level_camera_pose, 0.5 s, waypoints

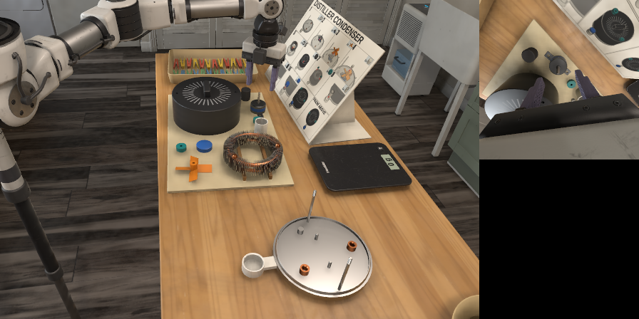R 88 531 1002, 0 100 0, 92 0 -39, 60. Base. Camera 632, 3 63 77, 100 -5 0
R522633501500600500592500461060 B500500500

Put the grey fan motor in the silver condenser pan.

R522651501
